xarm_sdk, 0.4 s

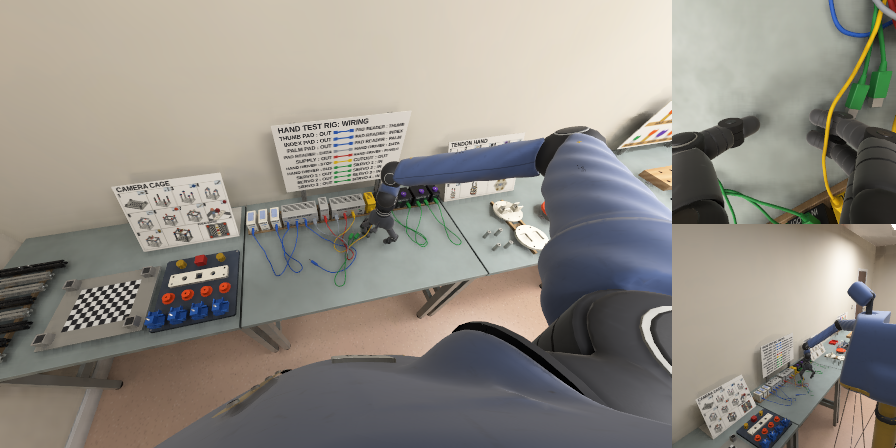R 670 -331 14, 0 -1 -100, 71 70 -1, 60, tips 0 -42 168, 15 41 169, -15 41 169. Base. Head -12 52. Camera 131 -23 881, 60 -12 -79, -21 -98 0
arm.set_servo_cartesian([669.9, -331.5, 14.2, -179.5, 0.1, 134.4])
arm.set_gripper_position(336)
arm.move_thumb(0.0, -42.0, 167.7)
arm.move_index(15.2, 40.5, 169.2)
arm.move_middle(-15.2, 40.8, 168.6)
base.move(0.0, 0.0, 0.0)
head.move(-11.9, 52.0)

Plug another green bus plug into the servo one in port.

arm.set_servo_cartesian([659.5, -333.3, 14.1, -179.6, 0.0, 135.2])
arm.set_gripper_position(337)
arm.move_thumb(0.0, -42.8, 168.5)
arm.move_index(15.2, 40.8, 168.6)
arm.move_middle(-15.2, 40.7, 168.7)
base.move(0.1, 0.0, 0.0)
